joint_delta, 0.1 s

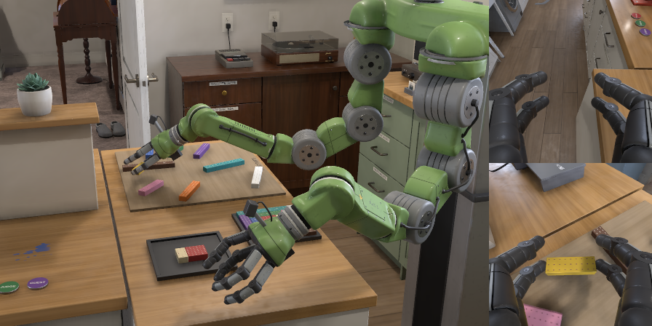R joints 15 1 47 66 4 -71 127, 688 -420 967, 70 -43 -57, -52 -85 0, 63, tips 18 -40 147, 18 40 146, -18 41 146, -18 -41 146. L joints 30 -10 62 72 51 -89 91, 633 398 1037, 82 0 -58, 0 -100 0, 58, tips 18 37 147, 18 -37 147, -18 -37 147, -18 38 147. Torso joints 694. Base. Camera 855 1367 1641, -25 -90 -36, -96 27 0

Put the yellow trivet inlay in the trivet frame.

R499447540548615479383501t500500500i500500500m500496499r500504500 L500499500501500500500499t500500500i500500500m500501499r500501500 B500500500
